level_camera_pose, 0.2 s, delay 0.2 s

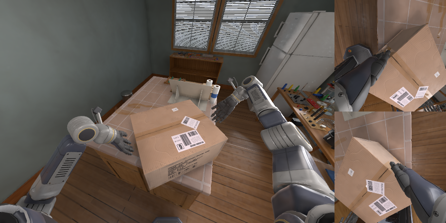R 259 441 493, -89 34 -29, 25 92 31, 29, tips 56 104 74, 26 143 97, 4 153 102, -18 145 97, -40 123 85. L -136 440 327, 84 35 43, 40 -91 -4, 30, tips 55 -104 74, 27 -144 97, 4 -153 102, -17 -142 101, -40 -123 85. Base. Head 0 41. Camera 1672, 0 66 75, 100 0 0
R565610373411534471525592531029t500500500i500500500m500500500r500500500l500500500 L466610332584535543540409496030t500500500i500500500m500500500r500500500l500500500 B500500500 E500500

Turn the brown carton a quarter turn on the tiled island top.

R557619372411535471525592531029t499500500 L472618337583535543540409496030r499497496
